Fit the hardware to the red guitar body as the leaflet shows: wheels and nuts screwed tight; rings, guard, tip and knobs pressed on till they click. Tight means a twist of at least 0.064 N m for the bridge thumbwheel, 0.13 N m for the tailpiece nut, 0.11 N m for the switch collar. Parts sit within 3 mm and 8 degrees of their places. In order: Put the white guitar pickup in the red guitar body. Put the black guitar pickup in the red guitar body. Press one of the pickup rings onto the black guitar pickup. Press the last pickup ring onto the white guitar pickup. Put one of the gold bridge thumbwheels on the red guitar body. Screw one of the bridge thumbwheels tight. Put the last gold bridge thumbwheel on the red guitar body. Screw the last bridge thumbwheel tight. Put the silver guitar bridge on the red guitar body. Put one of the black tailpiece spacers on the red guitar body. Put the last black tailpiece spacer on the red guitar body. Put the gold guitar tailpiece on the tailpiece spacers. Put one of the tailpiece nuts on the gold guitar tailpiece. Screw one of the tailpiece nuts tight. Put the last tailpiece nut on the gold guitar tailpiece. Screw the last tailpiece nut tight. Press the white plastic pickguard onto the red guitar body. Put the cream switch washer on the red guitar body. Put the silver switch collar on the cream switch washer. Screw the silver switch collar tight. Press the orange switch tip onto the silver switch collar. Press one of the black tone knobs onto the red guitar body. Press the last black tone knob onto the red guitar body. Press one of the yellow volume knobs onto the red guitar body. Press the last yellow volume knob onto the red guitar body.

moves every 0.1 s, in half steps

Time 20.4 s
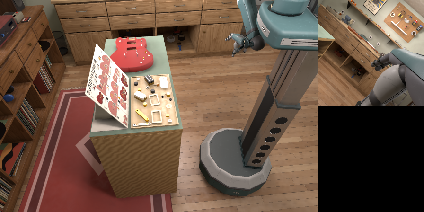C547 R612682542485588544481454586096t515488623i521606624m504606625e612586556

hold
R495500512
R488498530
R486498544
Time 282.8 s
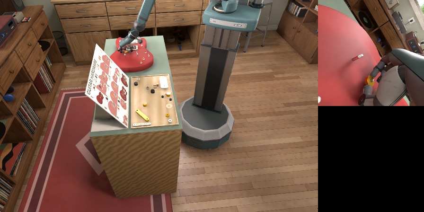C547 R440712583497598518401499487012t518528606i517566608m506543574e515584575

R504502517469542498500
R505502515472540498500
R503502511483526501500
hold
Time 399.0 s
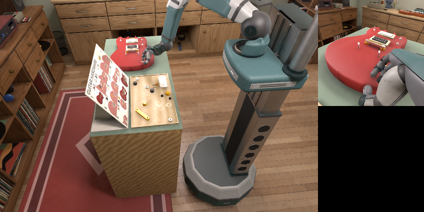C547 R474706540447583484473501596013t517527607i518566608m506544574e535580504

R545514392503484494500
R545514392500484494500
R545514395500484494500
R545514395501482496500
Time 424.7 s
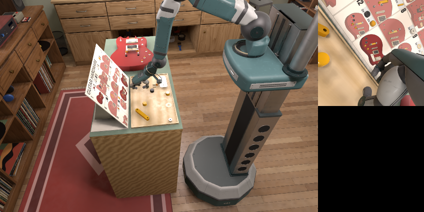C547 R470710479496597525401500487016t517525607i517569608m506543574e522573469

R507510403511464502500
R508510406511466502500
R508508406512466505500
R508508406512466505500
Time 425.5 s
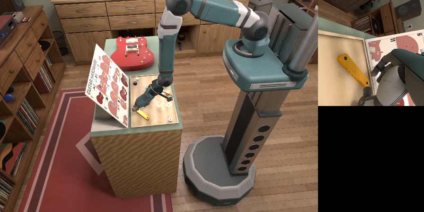C547 R472714445476591535417500444016t517525607i517569608m506543574e519577446

R503502473
hold
R500500497500500500500
hold
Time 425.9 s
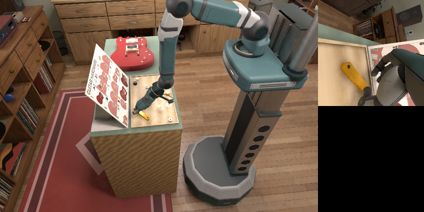C547 R473714440474590535420500439016t517525607i517569608m506543574e519577444

R500504500
R500518497
R500534497
R500538497
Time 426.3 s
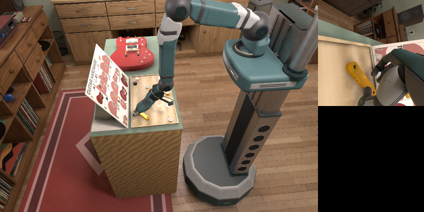C547 R473719440474590535420500439016t517525607i517569608m506543574e518581443

R500532500500500500500
R501518499
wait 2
Ri500501500
Rt501505500i501495501
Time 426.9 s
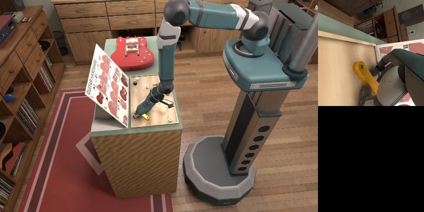C547 R473722440473590534421500439016t517525607i517569607m506543574e517585443

hold
hold
Rt500498500i501495500
Ri500495500
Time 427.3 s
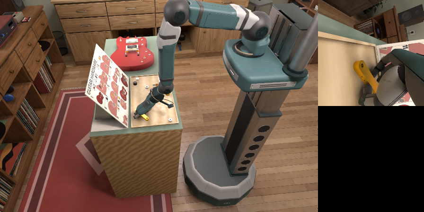C547 R473721440473590534421500439010t518529607i518564608m506543574e517585443

Ri500495500
Ri500498500
Rt500502499i500499499m500500499
Rt500504499i500498499m500500497
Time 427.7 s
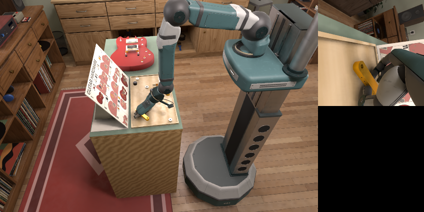C547 R473722440473590534421500439010t517527606i518560607m506543574e517585443

hold
R500502503491510495500m500500497
R500500503484522488500m500500497
R500500503478528485500m500500497
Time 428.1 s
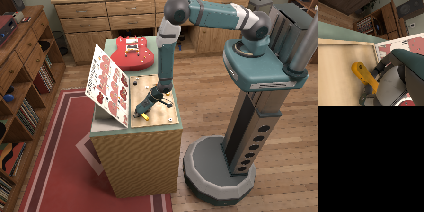C547 R473722440481594530415500447008t517529606i518560607m506543569e517584444

R497500503478528488500
R497500503480530489500
R499500501478530491500
R499500501478530491500
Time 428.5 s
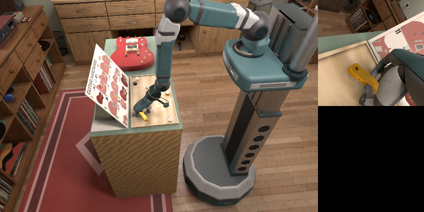C547 R473722439493598517406500466008t517529606i518561608m506543568e517583445

R500500503479530494500
R500500503479532494500
R501500501477532495500
R500500503479530497500
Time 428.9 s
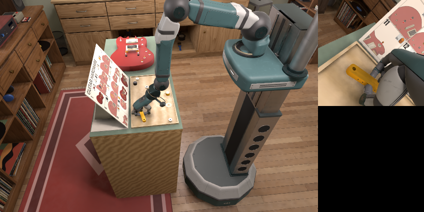C547 R474722439500600502401500488008t517529606i518561608m506543568e517582446

R500500503479530499500
R501500501479530499500
R501500501477532501500
R501498501477530501500
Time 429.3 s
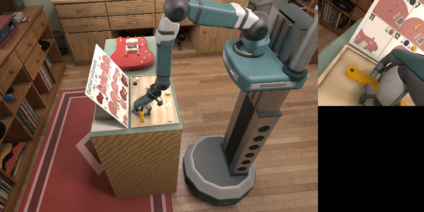C547 R474722439499599486401500510008t517529606i518560608m506543568e517583447

R501498501478530504500
R499498501476530505500
R501500501476530505500i500497499
R501500501476528508500
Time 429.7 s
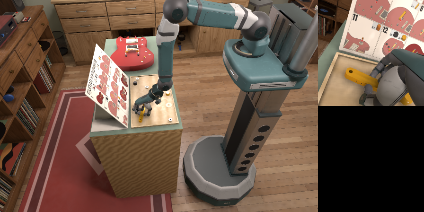C547 R474722438492596473404500529008t517529606i518560608m506543568e516585448

R501500501478528509500
R501500501476526511500
R501500501475526512500
R501500501474524514500
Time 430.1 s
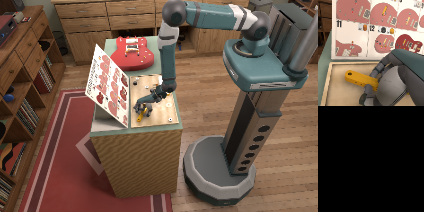C547 R473721438477588458413500549008t517529606i518560608m506543568e516588449

R501500501475524515500
R501500501474522517500
R503500500474520519500
R501500499473518521500
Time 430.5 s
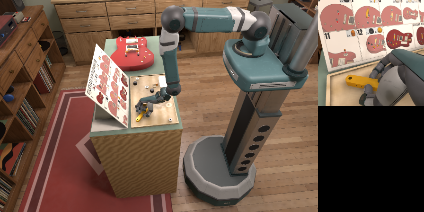C547 R473720438459575448421500561008t517529606i518560608m506544568e514594449

R501502499474516519500
R503504500483510512500
hold
hold
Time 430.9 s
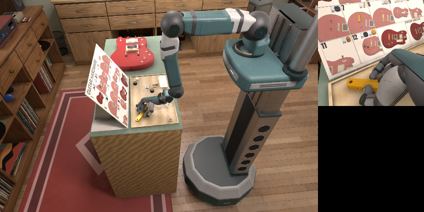C547 R472720437450567444425500566008t517529607i518559608m506544568e514599449

hold
Ri500499500
Rt500499500i500501500
Rt500496500i500503500
Rt499494500i499506500
R501508499i499508500m500500503
Rt500499500
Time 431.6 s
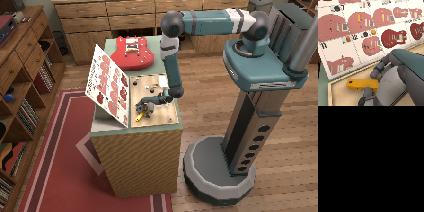C547 R472720438450567444425500566016t516524607i517565608m506544567e514599449

Rt501502500m500500504
Rm500500505
Rm500500506
R501506496m500501507
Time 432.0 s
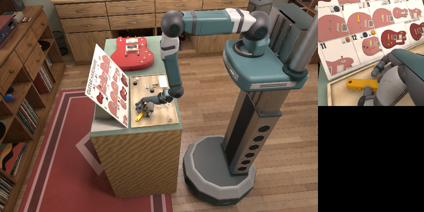C547 R472720438450567444425500566015t517525607i517568608m506543570e514599449

R501498496503498497500m500501507
R498488496507494493500m499502508
R497482494515490487500m499502506
R497480494522484482500m500501500
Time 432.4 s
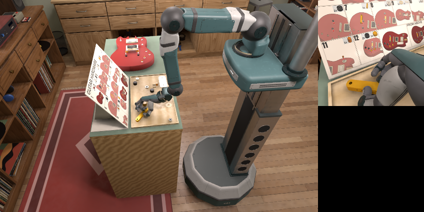C547 R472718438456572446423500564016t517526607i517569608m506544579e514594449

R498482496526480481500m500500498
R500484497525480482500
R500490497515486489500m500500498
Rm500500498
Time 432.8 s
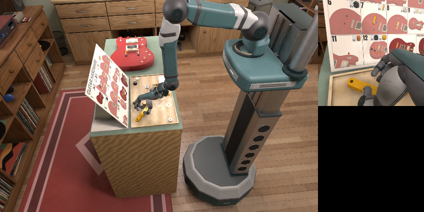C547 R473715438471584454416500553016t517526607i517569608m506544576e516585449

Rm500499498
hold
hold
Rt500497504i499504506
Rt501488513i498515514
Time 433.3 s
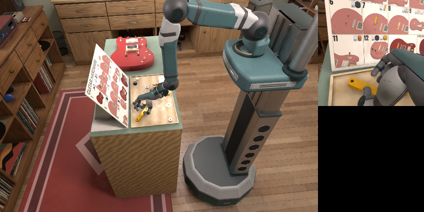C547 R473715437471584454415500553018t517524609i516571612m506543574e516585449

R500500503t501476517i498528516
Rt500470513i499531509
Rt498474504
R500500500t497486499
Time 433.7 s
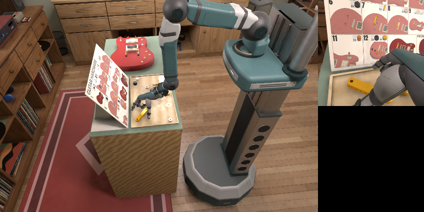C547 R473715438471584454415500553068t517491624i515605624m506543574e516585449

Rt498494498
hold
hold
Rt499512501i500486502
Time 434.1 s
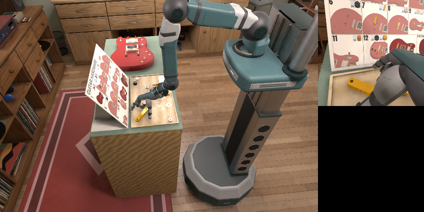C547 R473715438471584454415500553071t516488623i515605624m506543574e516585449

Rt499517502i500482502
Rt500515501i500485501
Rt500512500i500489500
Rt500511500i500489500
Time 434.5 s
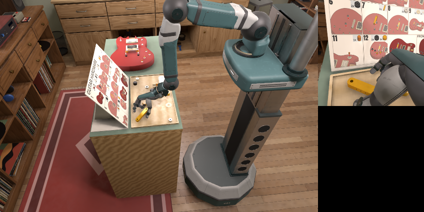C547 R473715438471584454415500553042t515507625i515585626m506543574e516585449

Rt500513500i500489500
Rt500511500i500488500
Rt500509500i500495500
Rt500507500i500494500
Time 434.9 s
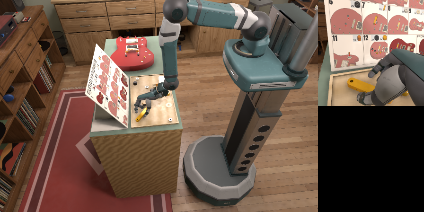C547 R473715438471584454415500553023t515520625i515573626m506543574e516585449

Rt500501499i500495499
Rt500500499i500498500
Rt500503499i500496499
Rt501509499i501491499m500500498
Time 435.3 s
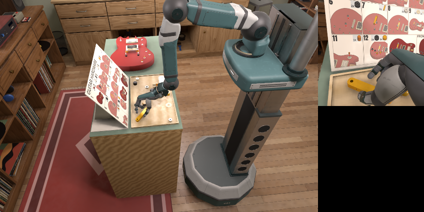C547 R473715438471584454415500553020t515522624i515570625m506543574e516585449

Rt500499501i500499500m500500499
Rt500501500i500499500m500501500
Rt499497501i499505501
Rm500500501
Rt500499500
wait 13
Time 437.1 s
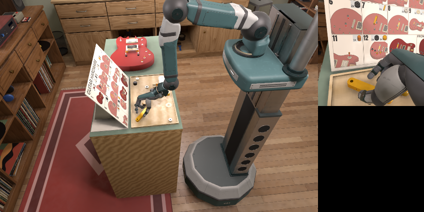C547 R473715438471584454415500553018t515524624i515570626m506543574e516585449

R502496504500500500500
R505494507500502500500
R506492508
R505494507
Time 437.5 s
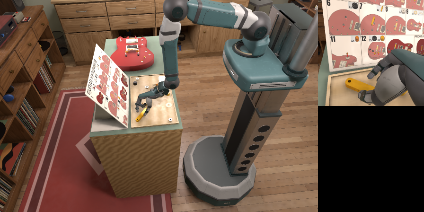C547 R474714439471584455416500554018t515524624i515570626m506543574e517584450

R502496504
hold
hold
R501502501492508506500
R503506503483514509500
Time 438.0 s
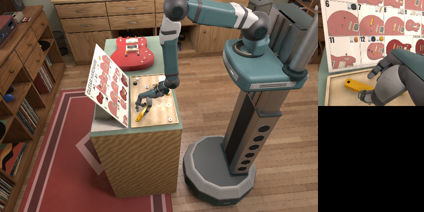C547 R474714439469583454417500556018t515524624i515570626m506543574e517584450

R503510503479516514500
R503510503481516515500
R503512503484512515500
R501516501486510512500
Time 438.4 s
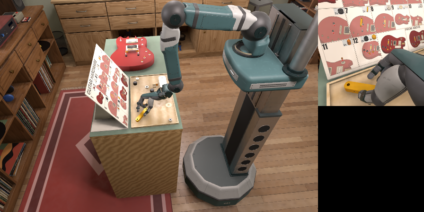C547 R474715439456573447423500564018t515524624i515570626m506543574e515591450

R501518501
R501516501
R500510500
hold
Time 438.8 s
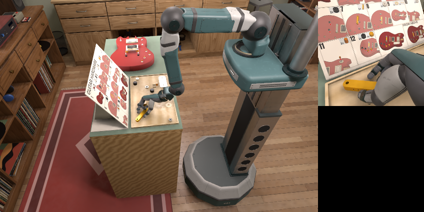C547 R474718440452569446425500566018t516524624i515570626m506543574e514596450

R500504500500500500500
hold
Rt499504501i500494500
hold
Rt499505500i500493499
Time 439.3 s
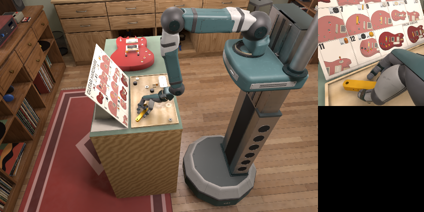C547 R474718440452569446425500566015t516525625i516567626m506543574e514596450

Rt499507499i500493499
Ri500494500
Rt498503499
Rt499500500i500499500
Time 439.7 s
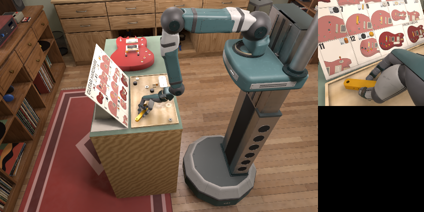C547 R474718440452569446425500566008t516529624i516561626m506543574e514596450

Rt499505499i500496498m500500499
Rt500509498i501493497m500500497
Rt500510497i501492497
Ri501492497m500500497
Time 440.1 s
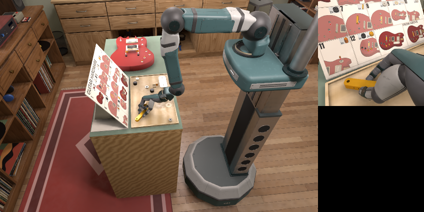C547 R474718439452569446425500566007t517530624i516560625m506543572e514596450

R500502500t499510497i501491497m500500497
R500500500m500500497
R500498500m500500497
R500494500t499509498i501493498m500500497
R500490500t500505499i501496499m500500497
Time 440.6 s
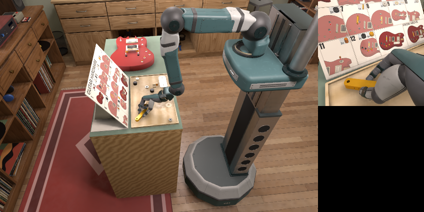C547 R474718439452569446425500566007t516530624i516560625m506544568e514596450

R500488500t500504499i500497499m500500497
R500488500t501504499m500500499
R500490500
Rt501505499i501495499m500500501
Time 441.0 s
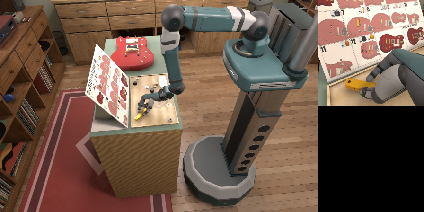C547 R474715439452569446425500566004t516532624i516559624m506544565e514594450

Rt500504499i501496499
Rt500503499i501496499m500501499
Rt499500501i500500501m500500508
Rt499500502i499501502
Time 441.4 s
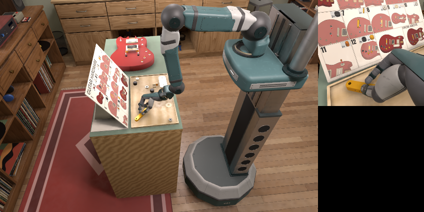C547 R474715439452569446425500566000t516535623i517555624m506544567e515593450

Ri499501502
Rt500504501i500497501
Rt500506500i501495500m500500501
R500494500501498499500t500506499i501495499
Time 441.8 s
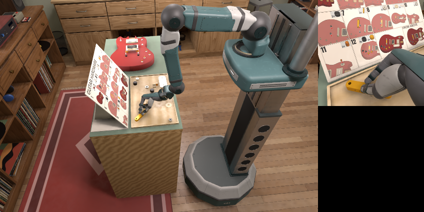C547 R474715439452569446425500566000t516538625i516554626m506544574e515593450

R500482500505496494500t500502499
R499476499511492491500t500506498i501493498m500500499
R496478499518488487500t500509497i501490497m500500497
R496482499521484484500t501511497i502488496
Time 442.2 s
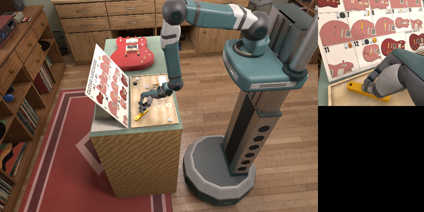C547 R474712439460576449421500562000t515540624i517551625m506544573e516586450

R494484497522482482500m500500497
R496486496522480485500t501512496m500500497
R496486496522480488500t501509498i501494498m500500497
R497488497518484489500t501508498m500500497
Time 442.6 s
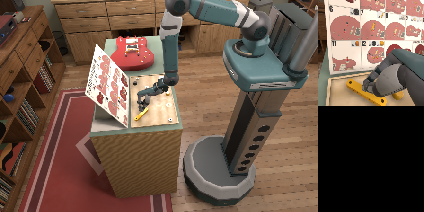C547 R474709439475587457414500551000t515540625i517550625m506544569e519578450

Rm500500497
R500498500m500500499
R500500500500500500500
Rm500500501
hold
Rt501505499i500499500
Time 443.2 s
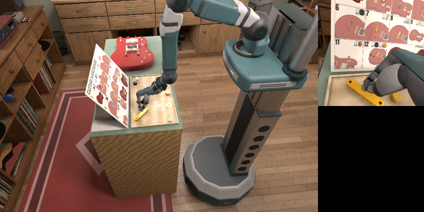C547 R474709439479589460412500547000t515540625i517550625m506544568e519575450

Rt500490502i498515503m500500502
Rt499471503i497537503m500500504
Rt500453499i498548499m500500505
Rt501461497i500535497m500500505
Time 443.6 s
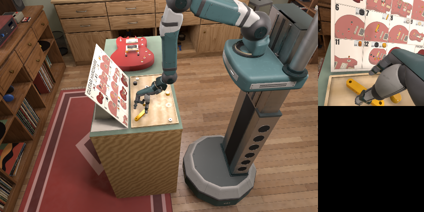C547 R474709439479589460412500547034t515514628i515583629m506544571e519575450

Rt501474495m500500502
Rt500488497i500510497m500500502
Ri500507498m500500501
hold
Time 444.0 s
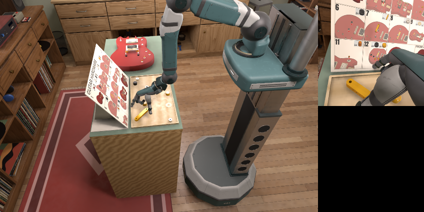C547 R474709439478589460412500547071t515488623i515606624m506543575e519575450

Rt500505501i500496501
Rt500511501i500489501
Rt500514500i500488501
Rt500512497i500487495
Rt500511491i500487487
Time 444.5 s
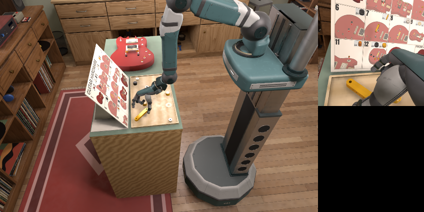C547 R474709439478589460412500547049t515503624i515591624m506543575e519575450

Rt500513483i500487483
Ri501490488
Rt500511490i501490494
Rt500506498i500501500
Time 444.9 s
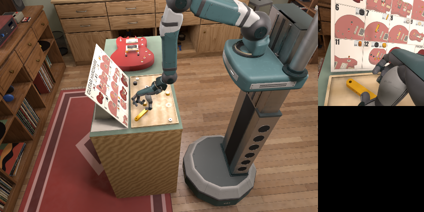C547 R474709439478589460412500547028t516517607i516575608m506543575e519575450

Rt501504499i501497499m500500499
Rt501503500i501496500m500500499
Rm499500500
Rt500502500m500500501
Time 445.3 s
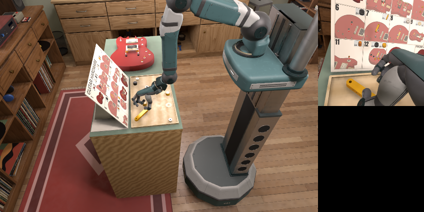C547 R474709439478589460412500547020t517522607i517570608m506543574e519575450

Rt500502500
Rt500499499i500499499
Rt500502499i500495499m500500498
Rt500500499i500499500m500500499
Rt500504499i500497499m500500498
Rt501501501i500502501m500500501
hold
